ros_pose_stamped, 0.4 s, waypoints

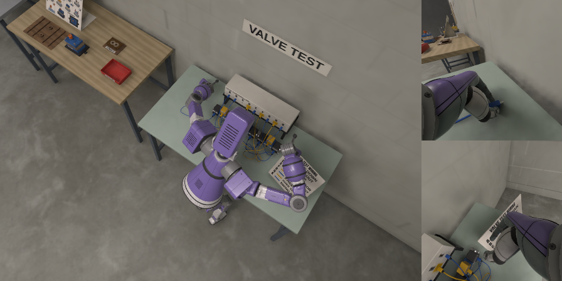R 420 -200 412, 30 55 -78, 38 -82 -43, 15, tips 15 26 124, 15 68 125, 7 44 74, -10 40 66. L 487 667 13, 44 5 -90, 12 -99 0, 3, tips 17 -33 123, 16 -59 124, 6 -44 72, -10 -40 64. Base. Camera -466 -451 2198, 28 30 -91, 77 -63 2
right_pose: {position: {x: 0.4204, y: -0.2001, z: 0.4120}, orientation: {x: -0.932, y: -0.149, z: -0.202, w: 0.262}}
right_gripper: {position: 0.0146}
right_thumb: {thumb_x: 0.0150, thumb_y: 0.0261, thumb_z: 0.1243}
right_index: {index_x: 0.0149, index_y: 0.0678, index_z: 0.1253}
right_middle: {middle_x: 0.0066, middle_y: 0.0436, middle_z: 0.0738}
right_ring: {ring_x: -0.0098, ring_y: 0.0402, ring_z: 0.0661}
left_pose: {position: {x: 0.4873, y: 0.6669, z: 0.0133}, orientation: {x: -0.972, y: -0.059, z: -0.226, w: 0.013}}
left_gripper: {position: 0.0034}
left_thumb: {thumb_x: 0.0167, thumb_y: -0.0331, thumb_z: 0.1231}
left_index: {index_x: 0.0162, index_y: -0.0590, index_z: 0.1236}
left_middle: {middle_x: 0.0061, middle_y: -0.0440, middle_z: 0.0722}
left_ring: {ring_x: -0.0098, ring_y: -0.0402, ring_z: 0.0642}
base: {forward: 0.0000, left: 0.0000, turn_left: 0.000}

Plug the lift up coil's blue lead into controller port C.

right_pose: {position: {x: 0.4205, y: -0.1997, z: 0.4123}, orientation: {x: -0.932, y: -0.149, z: -0.202, w: 0.262}}
right_gripper: {position: 0.0149}
right_thumb: {thumb_x: 0.0150, thumb_y: 0.0257, thumb_z: 0.1246}
right_index: {index_x: 0.0148, index_y: 0.0678, index_z: 0.1254}
right_middle: {middle_x: 0.0065, middle_y: 0.0437, middle_z: 0.0740}
right_ring: {ring_x: -0.0098, ring_y: 0.0403, ring_z: 0.0659}
left_gripper: {position: 0.0162}
left_thumb: {thumb_x: 0.0134, thumb_y: -0.0249, thumb_z: 0.1249}
left_index: {index_x: 0.0146, index_y: -0.0679, index_z: 0.1255}
left_middle: {middle_x: 0.0060, middle_y: -0.0440, middle_z: 0.0746}
left_ring: {ring_x: -0.0098, ring_y: -0.0402, ring_z: 0.0667}
base: {forward: -0.0002, left: -0.0001, turn_left: 0.000}
